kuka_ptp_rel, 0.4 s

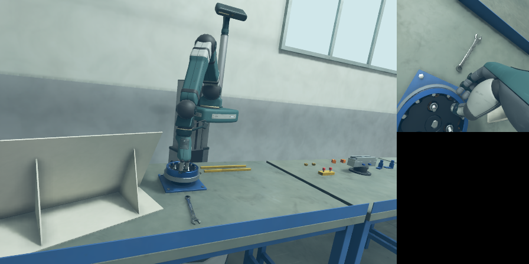R joints 53 49 99 27 -18, 354 -381 103, -45 29 -84, 69 -49 -54, 20, tips 15 29 124, 21 64 125, 4 64 125. Torso joints 828. Base. Camera 1010 -874 404, -75 63 -18, 63 77 10

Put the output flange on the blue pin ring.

PTP_REL {A1 5.84, A2 -13.62, A3 22.79, A4 -27.35, A5 10.05}
GRIP(20.1)
